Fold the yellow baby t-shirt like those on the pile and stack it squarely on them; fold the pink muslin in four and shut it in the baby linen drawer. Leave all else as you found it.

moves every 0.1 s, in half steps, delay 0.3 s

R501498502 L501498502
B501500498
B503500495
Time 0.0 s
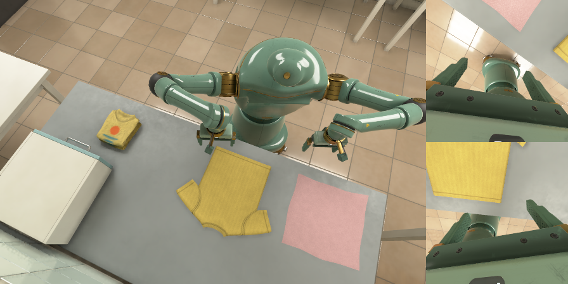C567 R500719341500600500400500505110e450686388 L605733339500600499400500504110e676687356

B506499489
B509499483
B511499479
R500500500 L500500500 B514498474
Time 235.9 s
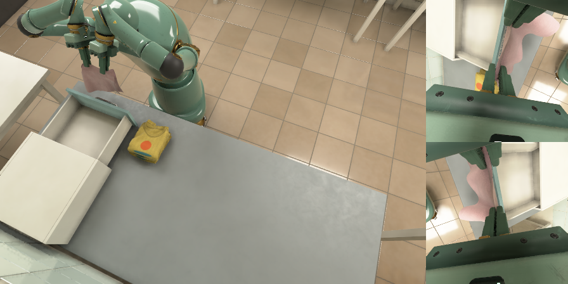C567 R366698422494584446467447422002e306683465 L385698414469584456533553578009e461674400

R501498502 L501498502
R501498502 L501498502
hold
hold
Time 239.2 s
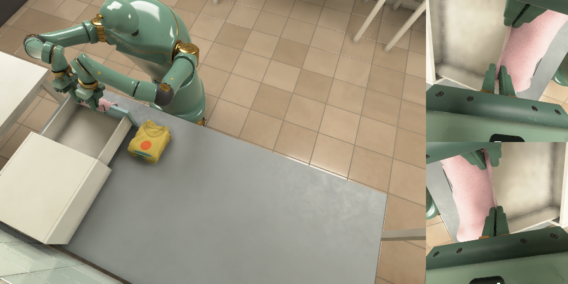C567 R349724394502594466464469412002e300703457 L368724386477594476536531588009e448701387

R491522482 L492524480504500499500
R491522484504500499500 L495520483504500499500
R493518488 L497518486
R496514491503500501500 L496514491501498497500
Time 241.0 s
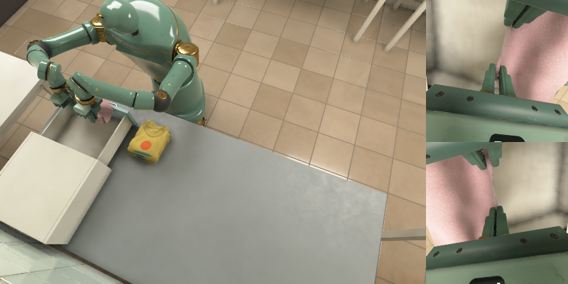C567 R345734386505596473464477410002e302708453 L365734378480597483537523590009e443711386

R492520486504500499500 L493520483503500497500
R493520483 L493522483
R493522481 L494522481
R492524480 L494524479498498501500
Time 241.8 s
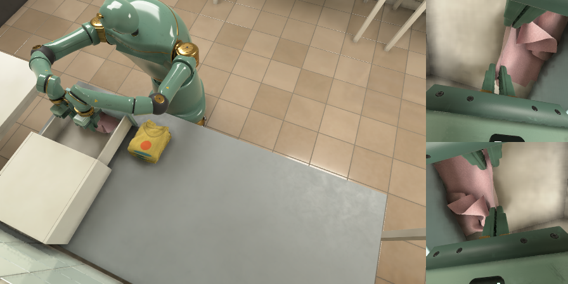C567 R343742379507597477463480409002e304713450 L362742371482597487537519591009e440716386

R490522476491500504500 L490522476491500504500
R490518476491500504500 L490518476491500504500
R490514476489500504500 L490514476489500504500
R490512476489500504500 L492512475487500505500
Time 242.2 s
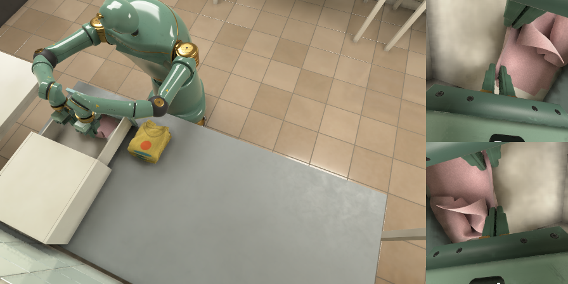C567 R340748374505596472463476410002e304716449 L360748366480596482537524590009e438722386

R491510478489500504500 L493512477487500505500
R491508478487500505500 L491508478487500505500
R492508480487500505500 L492506480489500504500
R491506482489500504500 L493506481489500504500
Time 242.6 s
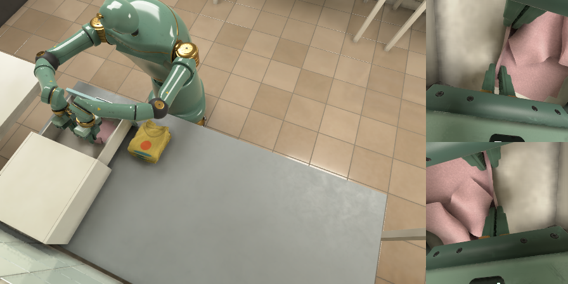C567 R338752368502594465464468412002e304720448 L358752360477594475536532588009e438726386

R493504483491500504500 L493504481489500504500
R494502485491500504500 L494504485491500504500
R496502489493500503500 L496504489493500503500
L499504492
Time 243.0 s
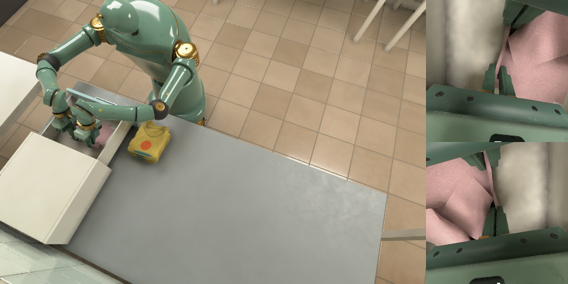C567 R336754364499591458466460415002e304722448 L356754356474591468535540585009e438728386

R499502498
hold
hold
hold
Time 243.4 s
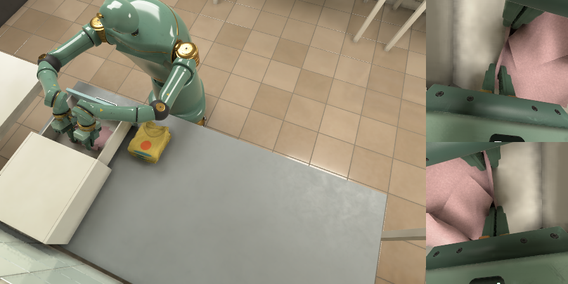C567 R335754361497588453467455417002e304724448 L355753353472588463534546582009e438729386

R501494502 L501500502502500499500
R501488502504500499500 L501492504504500499500
R500480504506500498500 L502484506506500498500
R503476507506500498500 L503476507506500498500
R504472509506500498500 L503472507506500498500
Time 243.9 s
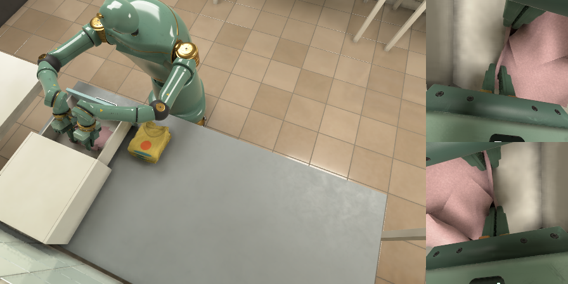C567 R335754361497588453467455417002e304724448 L355753353472589463534545583009e438729386

R503472507506500498500 L505472507507498497500
R503470507506502498500 L506470509
R504466509504500499500 L504464509504500499500
R505462513503500501500 L504462511
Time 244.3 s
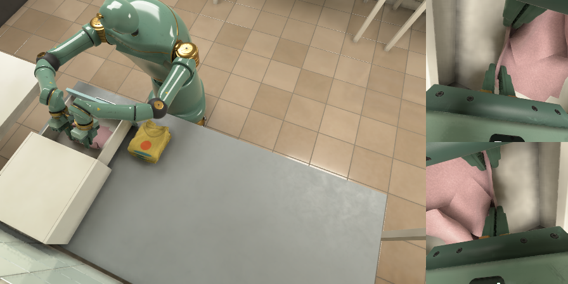C567 R336749362499590457466460415002e305720447 L355749354474591467535540585009e437726387

R503460514 L505460513
R505460513 L507458512
R506458515 L507456512
R507454517 L506456515
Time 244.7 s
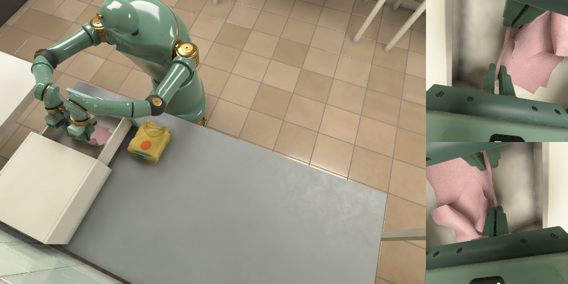C567 R336742364499592460465462414002e306715447 L356742356474592470535538586009e436721387

R505454517 L507452517
R507452517 L509452516
R506452515 L509452516
R506452515 L508452514
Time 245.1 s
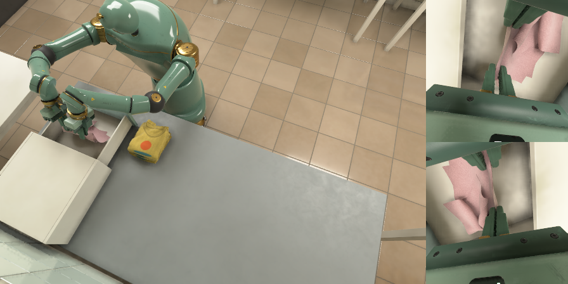C567 R338732367499592460465462414002e306710448 L357733359474592470535538586009e436715388

R504452516 L505452513
R505454513 L505452513
R504454511 L504452511
R504454509498500501500 L504454511498500501500
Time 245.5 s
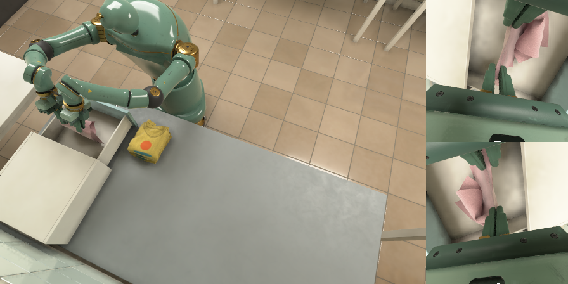C567 R339723370500592460465462414002e307703449 L358723362475592470535538586009e436708389

R503456512 L504456511496500501500
R504458509497500503500 L506458509496500501500
R504460509497500503500 L505458507496500501500
R504462509496500501500 L505460507496500501500
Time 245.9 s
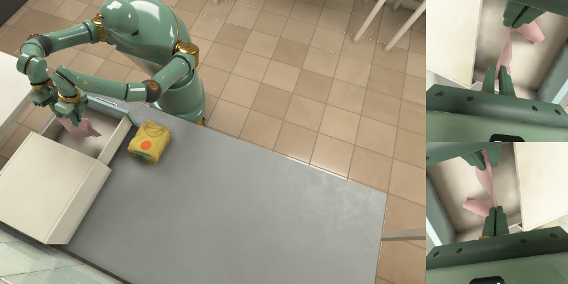C567 R340713372500591459465462415002e309697450 L359713364474592469535538585009e435701392

R501464508494500502500 L503464507494500502500
R500466506494500502500 L503466507
R502470506496500501500 L505468507496500501500
R502472506496500501500 L504470505496500501500
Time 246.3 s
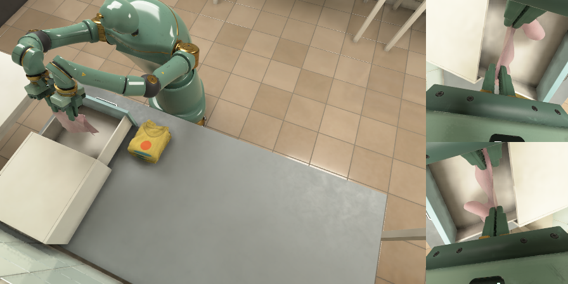C567 R340705374499590457465459416002e311692452 L360705366473591467535541584009e435696394

R502474506 L501474504496500501500
R501478504496500501500 L501478504496500501500
R501482504 L503482503
L503490501498498501500
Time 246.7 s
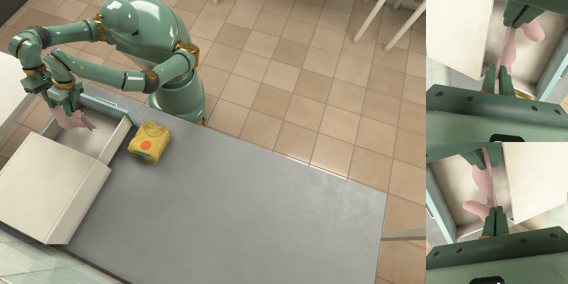C567 R341699375498589454466456417002e312689453 L360699367472589465534544583009e435692396

R501496502
L501498502
hold
hold
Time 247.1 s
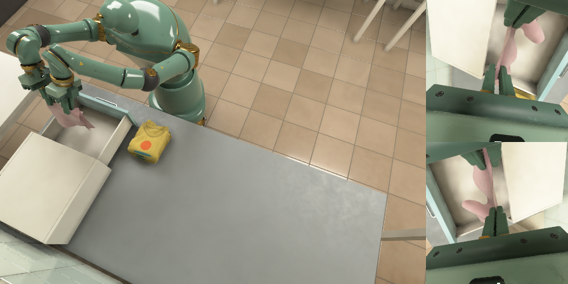C567 R341696375497588453466455417002e313687454 L360696367472589463533545583009e434690398

hold
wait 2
R502492506499500503500 L503492503498500501500
R503486507 L504486505
R504480509496500501500 L504480509496500501500
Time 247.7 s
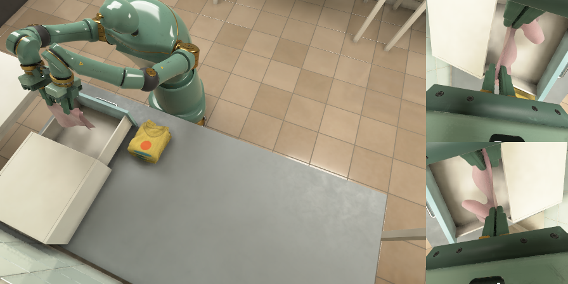C567 R341696375497588453466455417002e313687454 L360696367472589463533545583009e434690398

R503476512494500502500 L504476511494500502500
R503474514494500502500 L505474513494500502500
R505472513494500502500 L507472512494500502500
R505470513494502502500 L507470512494500502500
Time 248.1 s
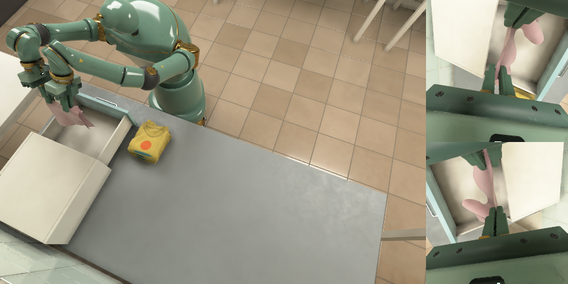C567 R342693376496587451467453418002e314686454 L361693368471587461533547582009e435689398

R503470514494502502500 L505470513494500502500
R505474513494500502500 L505472513494500502500
R504476511494500502500 L504476511494500502500
R504480509 L506480509496500501500
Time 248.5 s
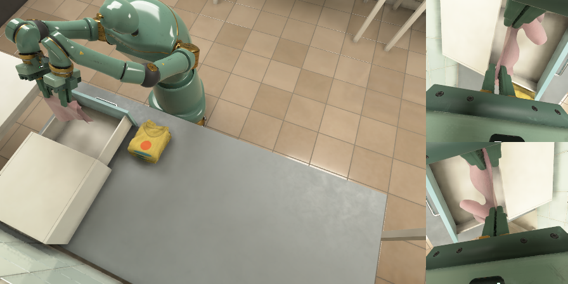C567 R343687379495585448467449420002e314683456 L362687371470585458532551580009e436686399

R503484507497500503500 L505484507
L502490506498500501500
R499496503
R499498503
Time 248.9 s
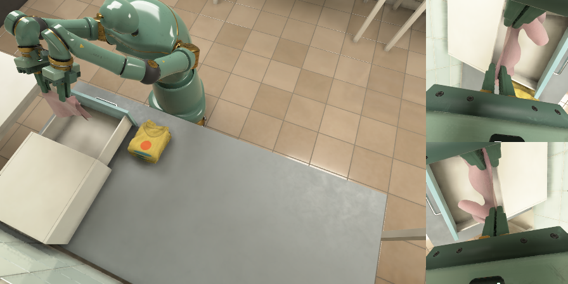C567 R343683381494583445468446422002e314680458 L363683373468584455532554578009e437683401

hold
hold
R501498502500500500500
hold
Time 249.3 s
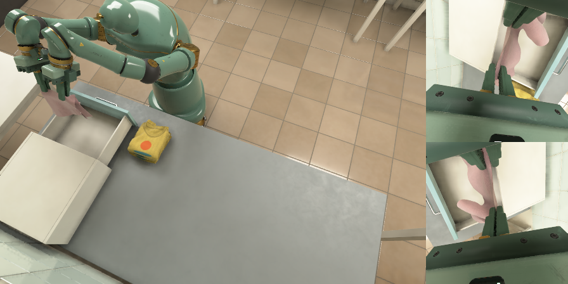C567 R343682381493583445468445422002e314680459 L363682373468583455532554578009e437682401

hold
B500502500
B500507500
B499514500
B498521500
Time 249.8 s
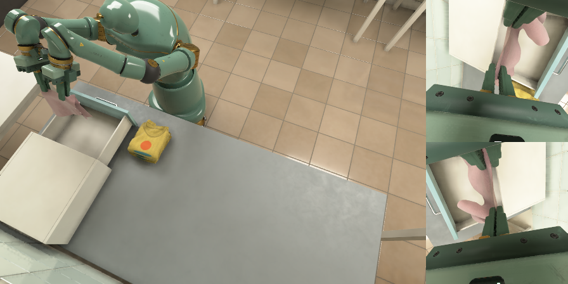C567 R343682381493583445468446422002e314680459 L363682373468583455532554578009e437682401

B498528500
B498535500
B498541499
B497547499
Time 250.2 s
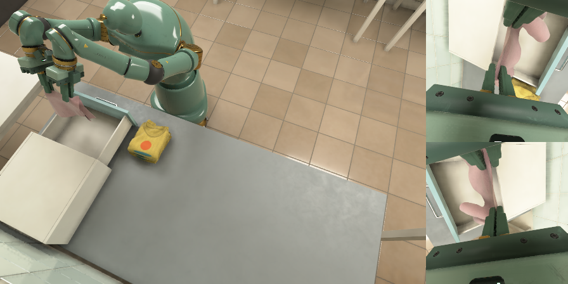C567 R348682379493583445468446422002e320680457 L368682371468583455532554578009e442682399

B497552500
B497556500
B496561500
B496565500
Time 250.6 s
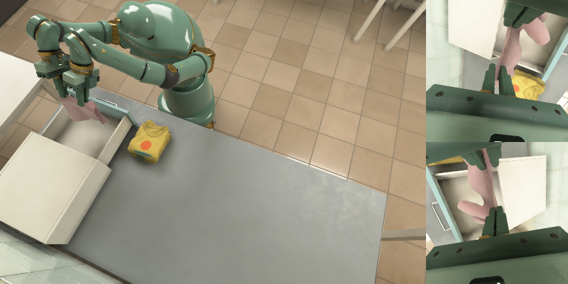C567 R364682374493583445468446422002e336680451 L384682366468583455532554578009e458682394

B496568500
B496570500
B496572499
B496574499
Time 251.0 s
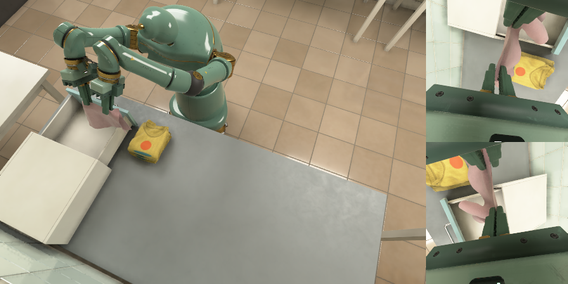C567 R389682365493583445468446422002e360680442 L408682357468583455532554578009e482682385

B495574500
B495573500
L501498502 B496573499
B496571499
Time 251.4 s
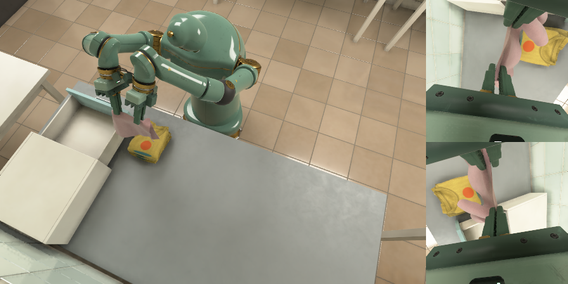C567 R417682355493583445468446422002e389680432 L437682347468583455532554578009e511682375

B496570500
B496565500
B496562500
B496558500
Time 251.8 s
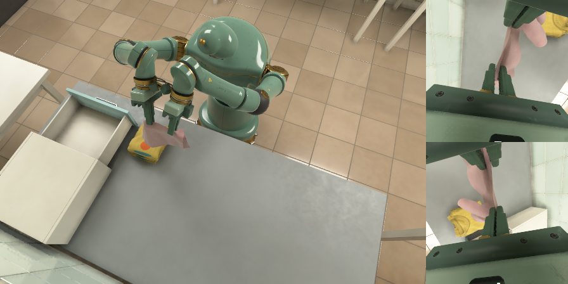C567 R446682344493583445468446422002e418680422 L466682336468583455532554578009e540682364

B497554500
B497548500
B498542499
B498537499
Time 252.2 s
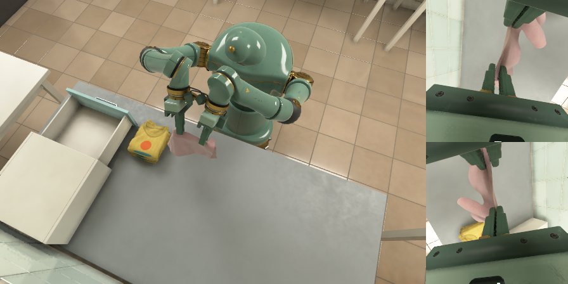C567 R472682335493583445468446422002e443680413 L491682327468583455532554578009e566682355

B498531500
B498524500
B499516500
B500509500
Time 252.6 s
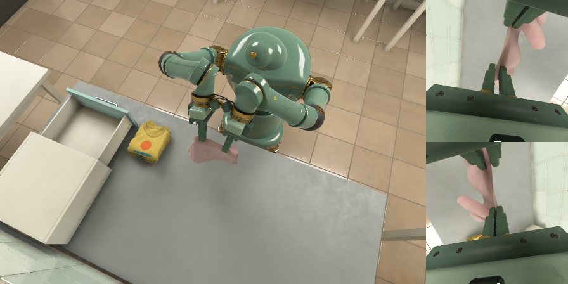C567 R489682329493583445468446423002e461680407 L509682321468583455532554577009e583682349

hold
hold
hold
hold
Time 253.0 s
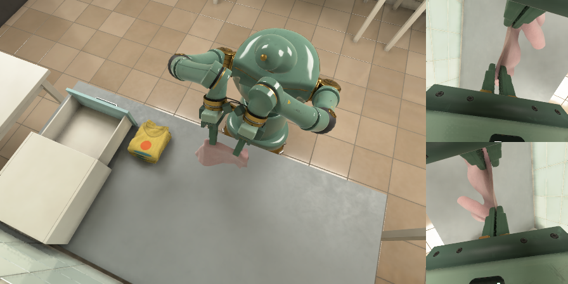C567 R497682326493583445468446423002e468680404 L516682318468583455532554577009e590682346

hold
hold
R501498502 L501498502
hold
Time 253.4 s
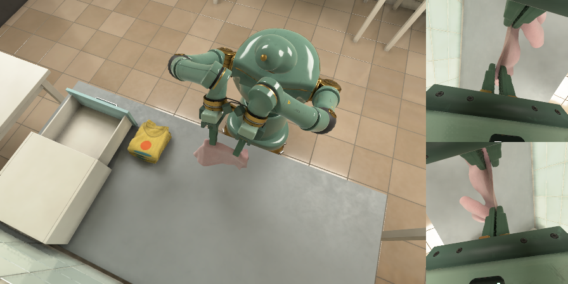C567 R497682326493583445468446423002e468680404 L516682318468583455532554577009e590682346

hold
hold
hold
hold
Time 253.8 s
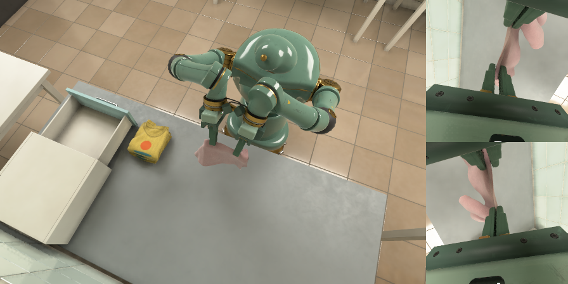C567 R496682326493583445468446423002e468680404 L516682318468583455532554577009e590682346

hold
hold
hold
hold
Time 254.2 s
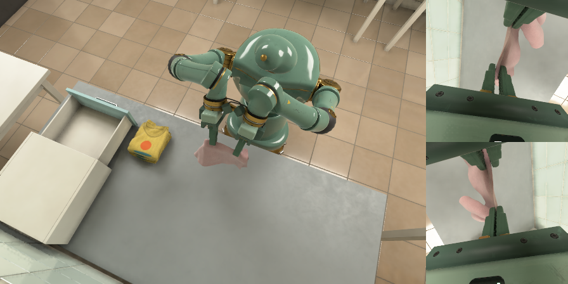C567 R496682326493583445468446423002e468680404 L516682318468583455532554577009e590682346

hold
hold
hold
hold
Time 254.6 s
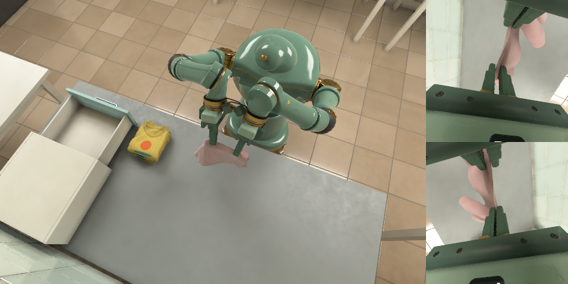C567 R496682326493583445468446423002e468680404 L516682318468583455532554577009e590682346

hold
hold
hold
hold
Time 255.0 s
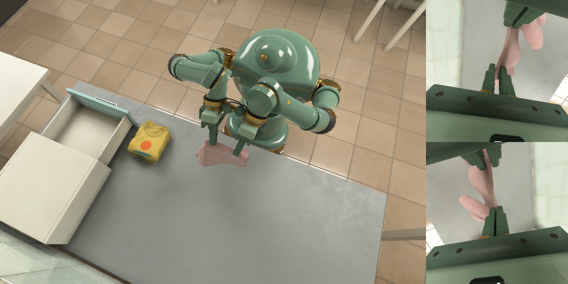C567 R496682326493583445468446423002e468680404 L516682318468583455532554577009e590682346

hold
R497500503501496502500 L500500506501496502500
R496502506503494503500 L500502511503494501500
R495504509505492502500 L499504513505492502500
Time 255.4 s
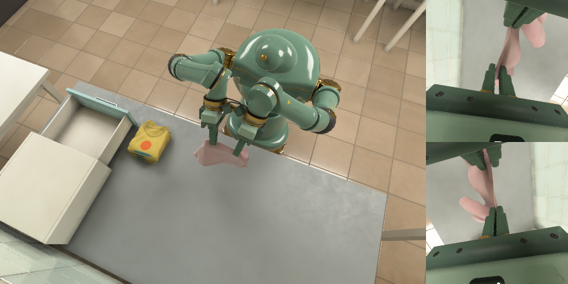C567 R496682326493583445468446423002e468680404 L516682318468583455532554577009e590682346

R495504509506490504500 L499504513506490504500
R492506507506490504500 L498504516506490504500
R492506507506490504500 L498504516506488504500
R493506509507488506500 L497506519507488506500
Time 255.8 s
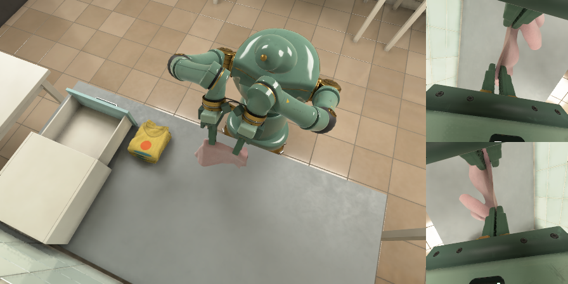C567 R496683327494584446472447420002e467680405 L515683320469584455529553580009e590682346

R493506509507488506500 L495506521507488506500
R491508510507486506500 L495506521509486505500
R491510510509486505500 L496508523509484505500
R491510510509484507500 L494510524509484505500
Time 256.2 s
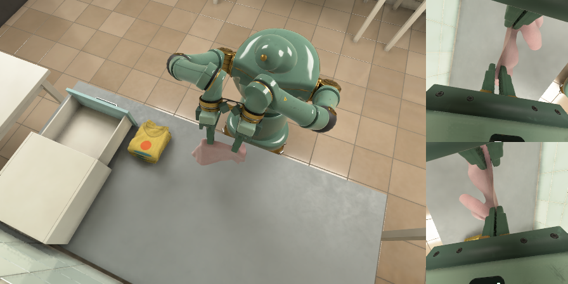C567 R494684328496586450480450416002e467680405 L514684323469585456520550584009e590681347

R491510510509484507500 L496510523509484505500
R492510512509484507500 L495510526509484505500
R492510512509482507500 L493510526509482507500
R492512512509482507500 L493510526511480506500
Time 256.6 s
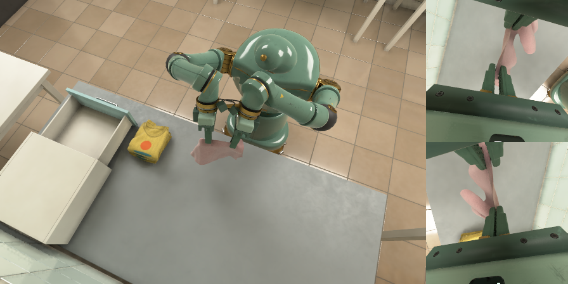C567 R492686330497589454492454411002e466680406 L513687328470586458508546588009e590680348

R492514512509482507500 L494512528510480504500
R492514512510480504500 L492512529510480504500
R492512512510480504500 L492512529509480507500
R492514512511480506500 L490514530511480506500
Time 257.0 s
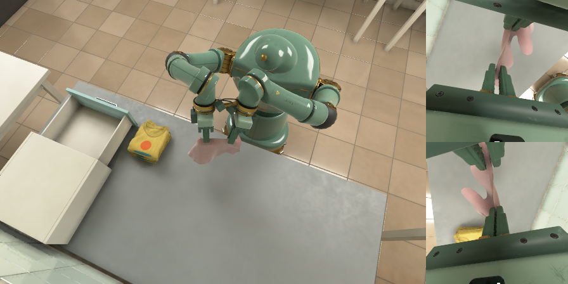C567 R491689332498592460506461408002e465680407 L512689333472587461494539592009e590678349

R493516514509478507500 L490514530510480504500
R493516514511478506500 L491514532510478504500
R494516513510478504500 L491516532510478504500
R496518512510478504500 L491518532512478504500
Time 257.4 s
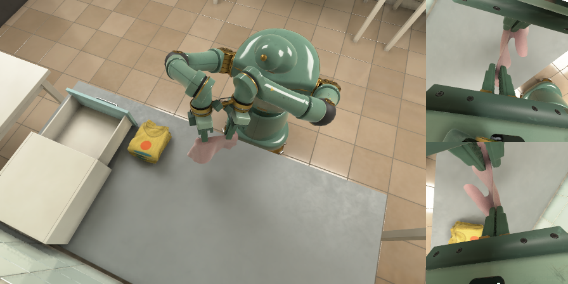C567 R489692335501595468521468407002e465680408 L510693338474589463478532592009e589677352

R495520515510476504500 L489518532512476504500e482504509
R495518515512476504500 L489516532512476504500e479510506
R495518515512474504500 L487518533512476502500
R496520517512472504500 L488518535512474502500
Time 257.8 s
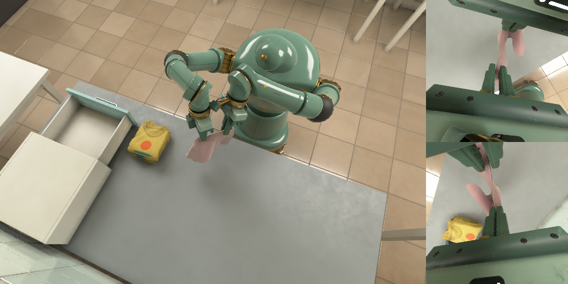C567 R488696337502597475537476410002e464680408 L507696345477591466463524590009e587675355

R497520520512470504500 L487518537512470504500e480502514
R499520520514470503500 L485518538514468503500e474508515
R499520520516468502500 L483522539515468500500e468514517
R499522520515468500500 L483522539515468500500e469512519
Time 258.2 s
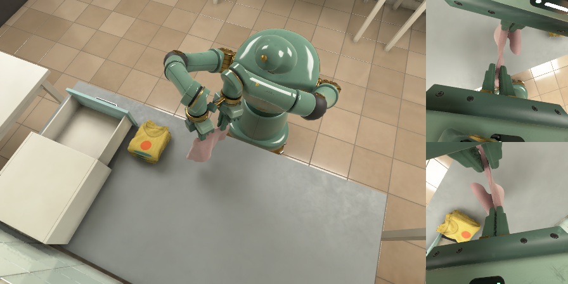C567 R486701340504599485554485417002e463680408 L504701351481594470446515583009e582676357

R500520522513468499500 L483522539515470500500e474506521
R501522523513470499500 L482522537513470499500e472510522
R501522523513470499500 L484522535512470497500e470516521
R501524519512472497500 L485524532512472497500e472516517
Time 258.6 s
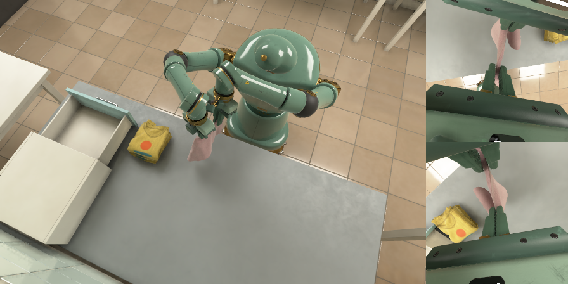C567 R486706344504600496572494431002e463680408 L501706359486596477427506568009e576678361

R503526518512476497500 L485526527510476498500e477518513
R503526518510478498500 L488526524508480499500e479520506
R501526514507482497500 L491528521507484497500
R502526510504488499500 L493528516506488498500
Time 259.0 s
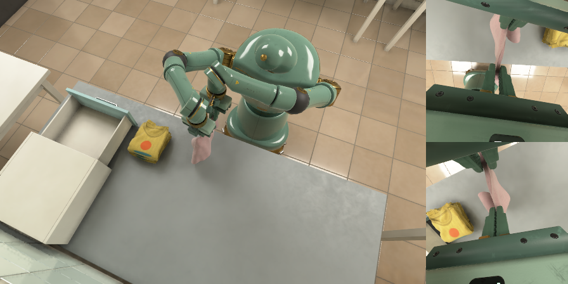C567 R486711348505600506586499449002e462681409 L497711367492598484414501551009e570681365

R503530507502492499500 L497528510504492499500
R507530502502496499500 L505532502503496501500
R514534497503498501500 L514534497501498504500
R525538492502500506500 L524538490502500506500
